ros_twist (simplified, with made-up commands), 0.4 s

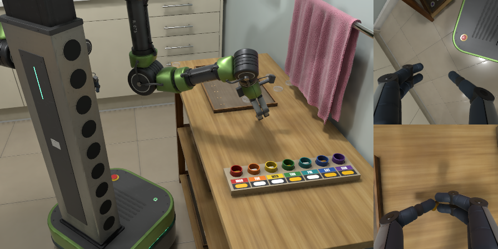R 255 -570 815, 17 -34 -92, -71 -69 12, 0, tips 0 -9 129, 12 7 130, -12 9 131. L 188 236 687, 34 5 -94, -93 -14 -34, 49, tips 0 34 146, 12 -33 147, -12 -33 147. Base. Camera -733 -982 1482, 67 49 -55, 58 -81 -3

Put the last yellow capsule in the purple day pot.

right_twist: {linear: {x: -0.033, y: -0.051, z: 0.006}, angular: {x: -0.45, y: 0.21, z: 0.54}}
right_gripper: {position: 0.000}
right_thumb: {thumb_x: 0.000, thumb_y: 0.000, thumb_z: 0.000}
right_index: {index_x: 0.000, index_y: 0.000, index_z: 0.000}
right_middle: {middle_x: 0.000, middle_y: 0.000, middle_z: 0.000}
left_twist: {linear: {x: 0.000, y: 0.000, z: 0.000}, angular: {x: 0.00, y: 0.00, z: 0.00}}
left_gripper: {position: 0.049}
left_thumb: {thumb_x: 0.000, thumb_y: 0.000, thumb_z: 0.000}
left_index: {index_x: 0.000, index_y: 0.000, index_z: 0.000}
left_middle: {middle_x: 0.000, middle_y: 0.000, middle_z: 0.000}
cmd_vel: {linear: {x: 0.000, y: 0.000}, angular: {z: 0.000}}
